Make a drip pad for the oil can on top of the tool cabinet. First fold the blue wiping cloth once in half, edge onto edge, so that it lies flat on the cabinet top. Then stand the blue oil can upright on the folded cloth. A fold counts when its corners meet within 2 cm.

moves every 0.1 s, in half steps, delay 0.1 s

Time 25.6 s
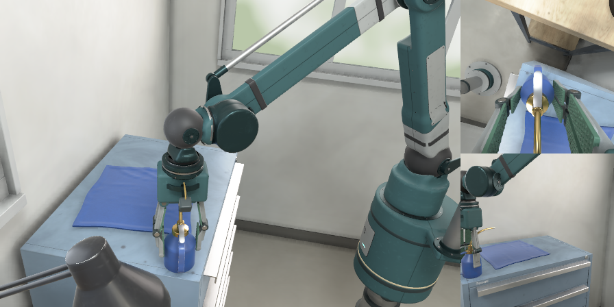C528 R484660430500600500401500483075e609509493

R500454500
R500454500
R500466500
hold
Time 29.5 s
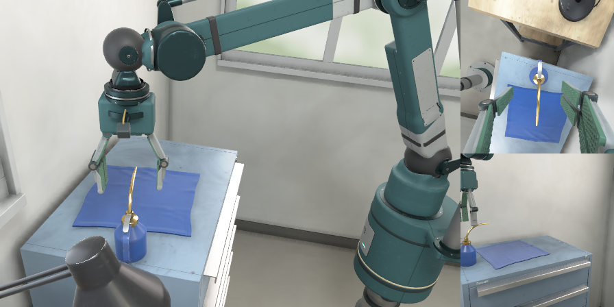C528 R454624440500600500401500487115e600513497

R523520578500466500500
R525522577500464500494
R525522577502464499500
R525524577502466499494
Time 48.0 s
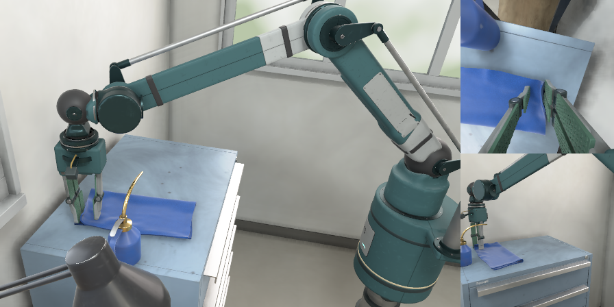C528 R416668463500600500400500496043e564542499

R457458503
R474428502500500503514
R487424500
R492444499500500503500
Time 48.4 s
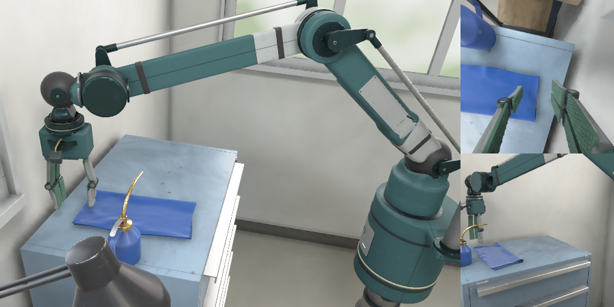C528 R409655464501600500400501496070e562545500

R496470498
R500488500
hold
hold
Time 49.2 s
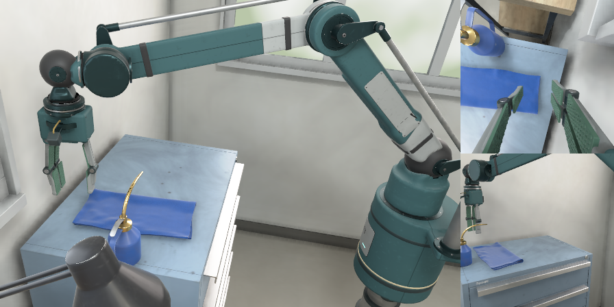C528 R413641460500600500400500500075e568538499

R549424465500510500500
R549426462500510500521
R555436457500510500500
R563450451499512498500
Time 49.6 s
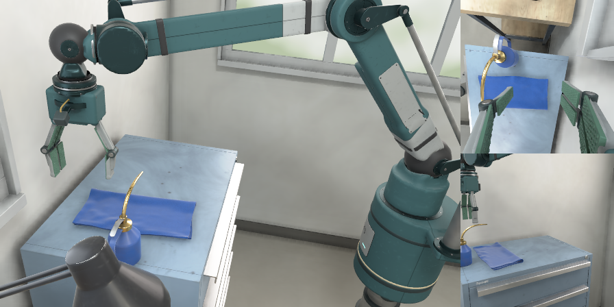C528 R425625451499600500400499508115e579528497

R570470443499512498500
R574484442500510497500
R576492441500510497500
R571498445499510498500
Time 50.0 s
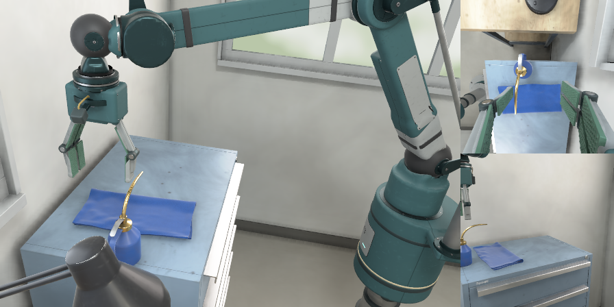C528 R441621438499600500401499517115e591519494

R557500456499508498500
R539500469499506496500
R518502484
R505500496
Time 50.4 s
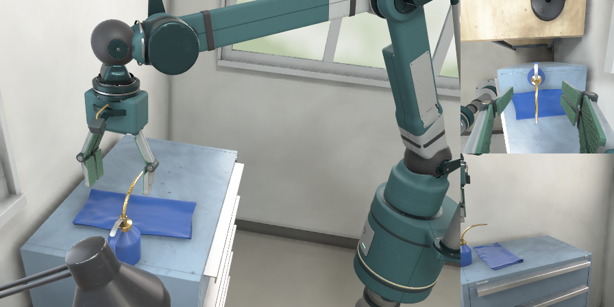C528 R450621431499600500402499521115e597516493

R498500501499500498500
hold
R500504500
R500528500500498500500
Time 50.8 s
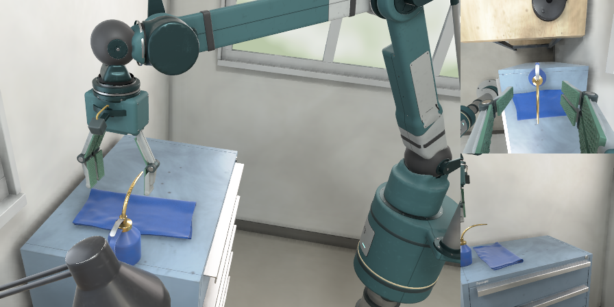C528 R451621431500600500402500521115e597516493

R500554500500496500500
R497576500500496500500
R497586500500496500500
R499590498
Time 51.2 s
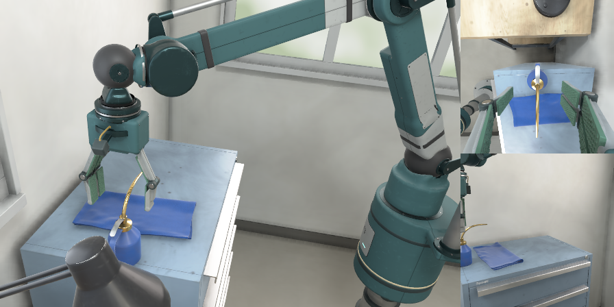C528 R450637431499600500402499518115e593518492

R500588500
R500580500
R500570500
R501554502
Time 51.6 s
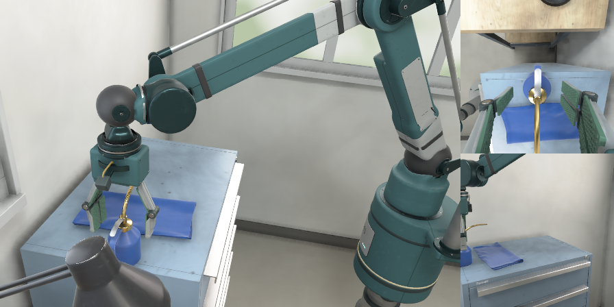C528 R450655431499600500402499518115e588522489

R500540500
R500522500
hold
hold
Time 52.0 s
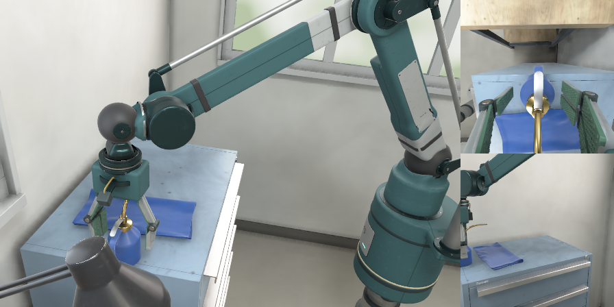C528 R450661431499600500402500518115e587524489

R500500500500500500460
R500500500500500500460
R500500500500500500460
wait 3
R500500500500500500460
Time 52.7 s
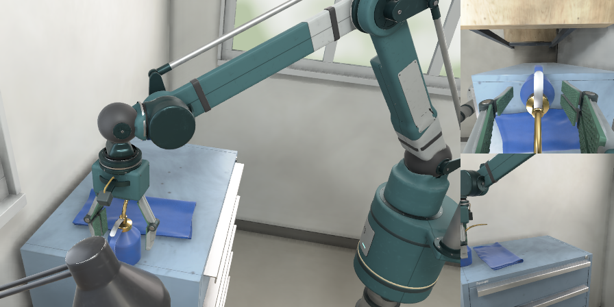C528 R450661431499600500402500518103e587524489

R500500500500500500467
hold
hold
R500494500
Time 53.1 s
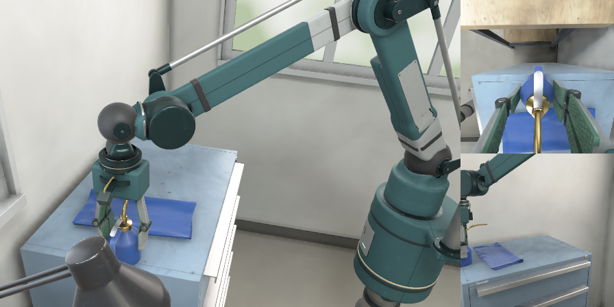C528 R450661431499600500402499518075e587524489

R500468500
R500442500
R500434500
R500446500500500500500
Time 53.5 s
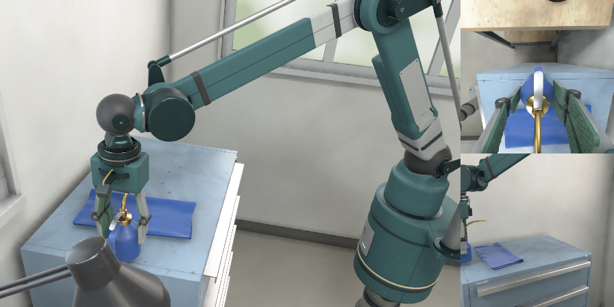C528 R450652431500600500402500518075e589522490

R502468499
R500490500
hold
hold
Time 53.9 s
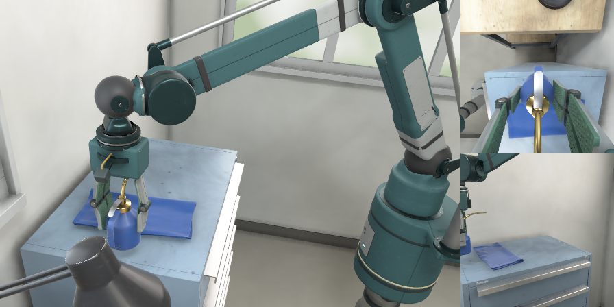C528 R450647431500600500402500518075e591521490

R501498527
R500500558
R498502582
R497502591
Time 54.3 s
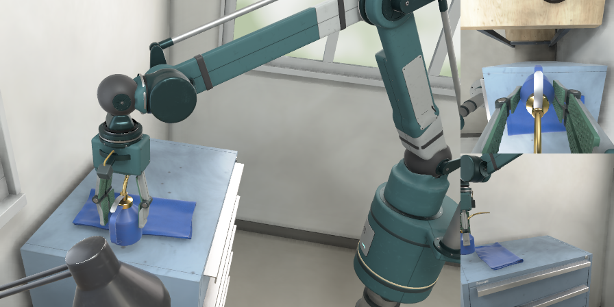C528 R450648440499600500402500518075e592518495

R499502597
R499504597
R497510594
R499516587
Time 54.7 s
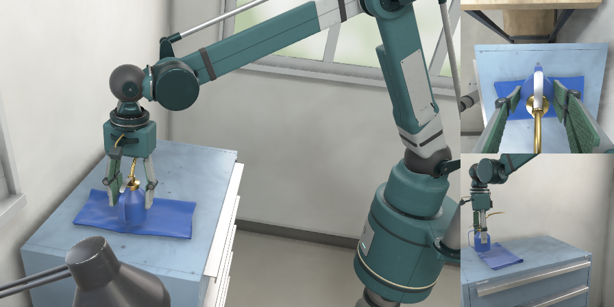C528 R450649458499600499402500518075e593516502

R499530557
R500540526
R499538506
R500526500
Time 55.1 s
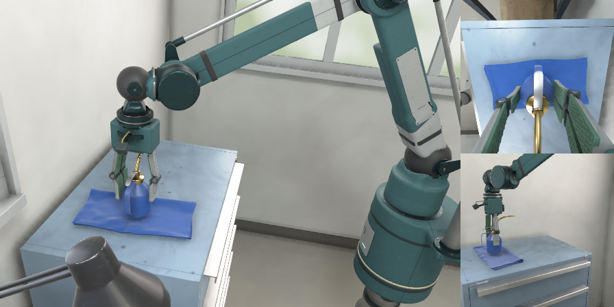C528 R449656472500600499402500518075e592516506

R500512497
hold
hold
hold
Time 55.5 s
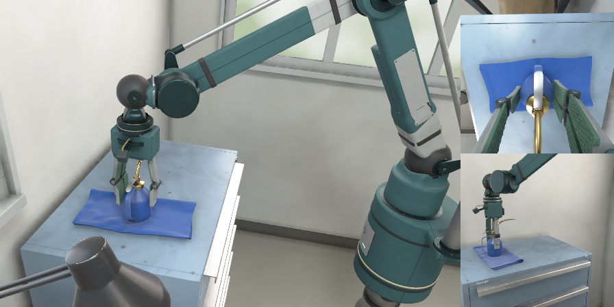C528 R450659472500600500402500518075e591517506

R500504500499500498540
hold
R500504500500500500500
hold
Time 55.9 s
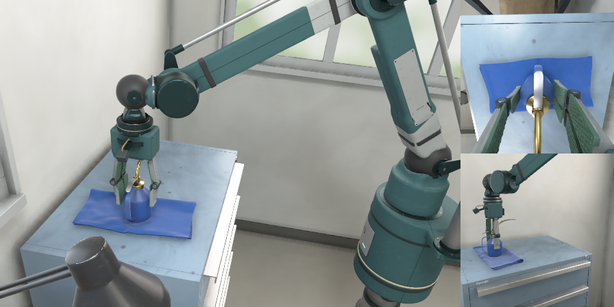C528 R450659472500600500402500518075e590517506

hold
hold
hold
hold
hold
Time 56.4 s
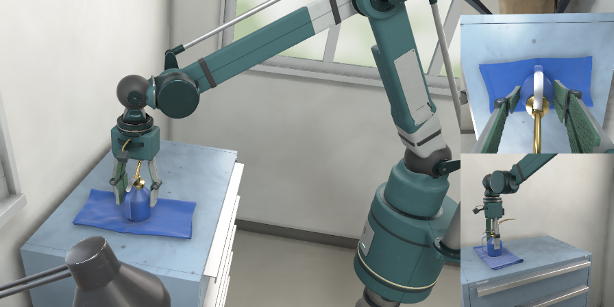C528 R450660472500600500402500518095e590517506

hold
hold
hold
R500484500500500500503
R500456500
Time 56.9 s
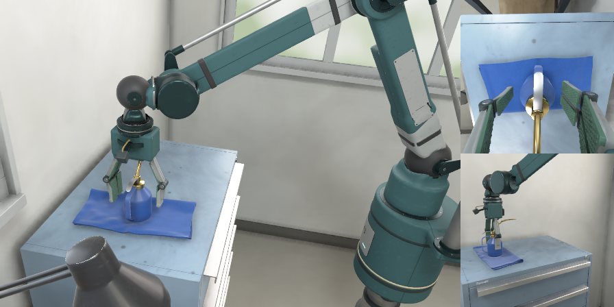C528 R450659472500600500402500518115e591517506

R500428500500500500507
R500410500
R500402500500500500507
R500400500
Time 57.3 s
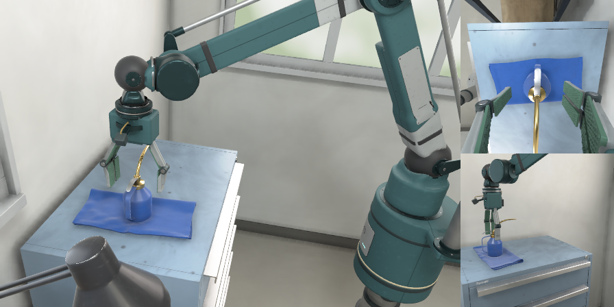C528 R450642472500600500402500518125e597513507

R504400499500500500504
R513402497
R531412494
R555422493
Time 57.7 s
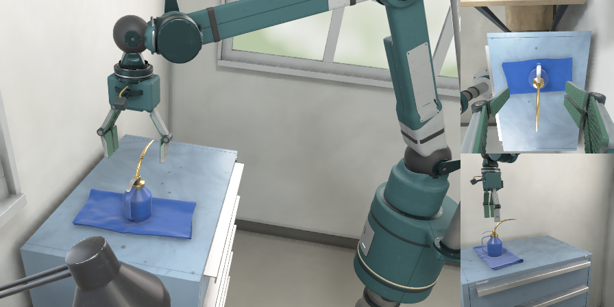C528 R452620471501600500402501518130e605508509

R562436492
R552454492
R533474494
R515490496
